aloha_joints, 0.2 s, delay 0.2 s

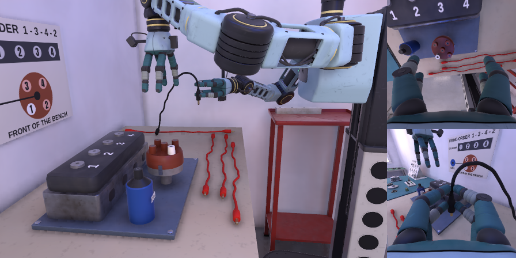R joints 19 40 -46 129 -162 18 -66, 459 28 238, 60 80 0, 80 -60 0, 3, tips 19 -8 132, 19 11 131, -19 12 130, -19 -13 130. L joints 88 48 -63 89 -92 115 -50, 504 269 286, 0 0 -100, 0 -100 0, 112, tips 19 66 131, 19 -66 131, -19 -66 131, -19 66 131. Torso joints 706. Base. Camera 224 945 366, 27 -92 -28, -96 -27 -2
[1.534, 0.841, -1.102, 1.552, -1.607, 2.011, -0.873, 1.00, 0.019, 0.066, 0.131, 0.019, -0.066, 0.131, -0.019, -0.066, 0.131, -0.019, 0.066, 0.131, 0.331, 0.703, -0.804, 2.257, -2.829, 0.322, -1.146, 0.02, 0.019, -0.008, 0.132, 0.019, 0.011, 0.131, -0.019, 0.012, 0.130, -0.019, -0.013, 0.130, 0.706, 0.000, 0.000, 0.000]

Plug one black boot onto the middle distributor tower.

[1.533, 0.842, -1.101, 1.554, -1.606, 2.011, -0.873, 1.00, 0.019, 0.066, 0.131, 0.019, -0.066, 0.131, -0.019, -0.066, 0.131, -0.019, 0.066, 0.131, 0.330, 0.702, -0.804, 2.259, -2.831, 0.323, -1.147, 0.00, 0.019, 0.019, 0.115, 0.019, -0.027, 0.104, -0.019, -0.023, 0.107, -0.019, 0.023, 0.107, 0.706, 0.002, 0.018, 0.001]
